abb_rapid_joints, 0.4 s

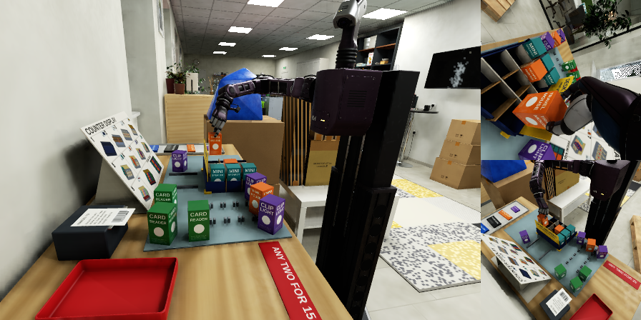R joints 101 70 -108 110 112 -42 -69, 479 -207 190, 41 0 -91, 1 100 0, 31, tips 13 10 105, 13 69 105, 5 38 53, -8 34 48, -18 34 44. Torso joints 754. Base. Camera 583 772 386, -21 -93 -30, -98 21 4
MoveAbsJ [100.5,70.0,-108.4,110.0,112.5,-42.0,-69.4], vmax, fine, tool0;
g_MoveTo 30.5;
Set_thumb [12.5,10.2,104.5];
Set_index [12.5,69.1,105.4];
Set_middle [5.2,37.5,53.4];
Set_ring [-8.1,34.0,48.3];
Set_little [-18.0,33.7,43.5];
Set_torso [754.1];
Set_base [0.0,0.0,0.0];

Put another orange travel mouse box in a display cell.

MoveAbsJ [106.2,57.2,-112.9,114.6,101.3,-35.2,-46.6], vmax, fine, tool0;
g_MoveTo 15.5;
Set_thumb [13.0,26.2,102.5];
Set_index [13.7,54.7,103.6];
Set_middle [5.2,37.6,52.7];
Set_ring [-8.1,35.1,47.3];
Set_little [-18.0,34.7,42.5];
Set_torso [751.1];
Set_base [-0.1,0.2,0.0];
